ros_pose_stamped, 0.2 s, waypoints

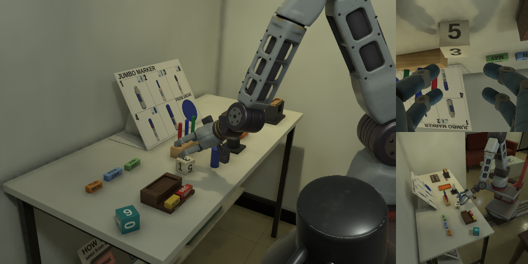R 826 -141 100, 59 -53 -60, 68 74 1, 55, tips 18 -36 147, 18 35 146, -18 35 146, -18 -35 146. Base. Camera 780 825 536, 2 -93 -37, -100 -4 5
pose: {position: {x: 0.8256, y: -0.1411, z: 0.0996}, orientation: {x: 0.326, y: 0.834, z: -0.157, w: 0.417}}
gripper: {position: 0.0547}
thumb: {thumb_x: 0.0182, thumb_y: -0.0356, thumb_z: 0.1467}
index: {index_x: 0.0184, index_y: 0.0351, index_z: 0.1462}
middle: {middle_x: -0.0184, middle_y: 0.0351, middle_z: 0.1461}
ring: {ring_x: -0.0184, ring_y: -0.0351, ring_z: 0.1460}
base: {forward: 0.0000, left: 0.0000, turn_left: 0.000}

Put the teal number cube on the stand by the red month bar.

pose: {position: {x: 0.8354, y: -0.1128, z: 0.1439}, orientation: {x: 0.336, y: 0.831, z: -0.160, w: 0.414}}
gripper: {position: 0.0550}
thumb: {thumb_x: 0.0182, thumb_y: -0.0356, thumb_z: 0.1468}
index: {index_x: 0.0184, index_y: 0.0357, index_z: 0.1462}
middle: {middle_x: -0.0184, middle_y: 0.0354, middle_z: 0.1461}
ring: {ring_x: -0.0184, ring_y: -0.0354, ring_z: 0.1461}
base: {forward: 0.0001, left: 0.0000, turn_left: 0.000}
